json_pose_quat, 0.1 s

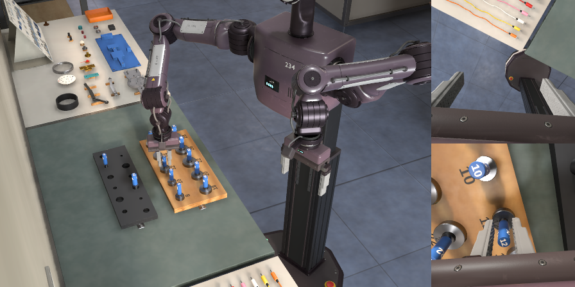R 379 -326 43, 0 0 -100, 82 -57 0, 25. L 428 322 400, 0 0 -100, 0 -100 0, 110. Base. Camera 1320 921 1350, -55 -56 -62, -71 70 -1
{"right": {"position": [0.379, -0.326, 0.043], "rotation": [0.002, 0.886, 0.464, 0.002], "gripper": 0.025}, "left": {"position": [0.428, 0.322, 0.400], "rotation": [0.001, -1.000, 0.000, 0.001], "gripper": 0.110}, "base": [0.000, 0.000, 0.000]}

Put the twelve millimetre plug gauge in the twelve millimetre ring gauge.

{"right": {"gripper": 0.038}}
